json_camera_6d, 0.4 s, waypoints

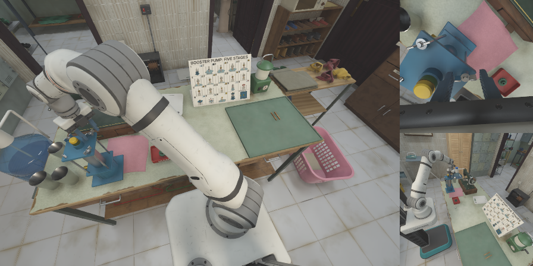R -453 -1 650, 0 59 81, 50 -70 51, 45. Base. Camera 801, 0 -58 -81
{"arm": {"position": [-0.453, -0.001, 0.650], "rotation": [-0.867, -0.405, 0.292, 0.499, -0.702, 0.508], "gripper": 0.045}, "base": [0.000, 0.000, 0.000]}

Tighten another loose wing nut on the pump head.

{"arm": {"position": [-0.441, 0.004, 0.644], "rotation": [-0.867, -0.405, 0.290, 0.499, -0.702, 0.508], "gripper": 0.045}, "base": [0.000, 0.000, 0.000]}
